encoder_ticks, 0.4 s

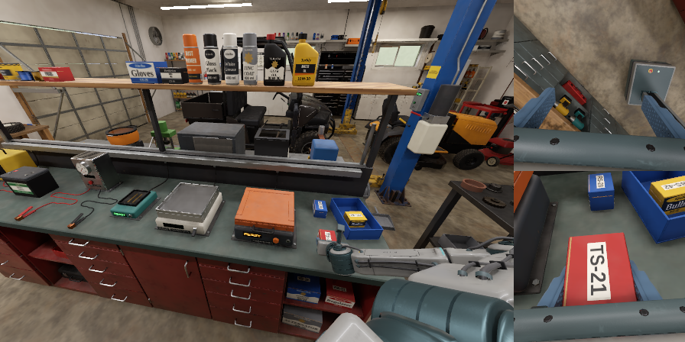R joints -43 69 118 -12 -62 -73, 384 -603 94, 58 -58 -57, -71 -71 0, 64. L joints 3 119 90 119 -93 0, 440 619 536, 0 0 -100, 0 -100 0, 110. Torso joints 938. Camera 126 -53 754, 70 -50 -51, -58 -81 0
1560,2836,3389,1915,1338,1219,64,2084,3397,3069,3396,986,2045,110,938

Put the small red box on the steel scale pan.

1666,2716,3531,1932,1183,1026,57,2087,3395,3070,3395,984,2046,110,938
